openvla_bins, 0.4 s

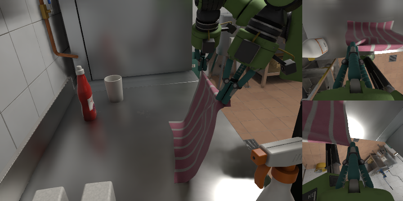R 170 -113 744, 8 68 73, -85 -34 41, 5. L 165 -8 508, -34 82 45, -42 -57 71, 4. Camera 476, -7 -88 -46

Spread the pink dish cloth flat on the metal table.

132 95 110 128 128 128 17 131 95 110 128 128 128 0
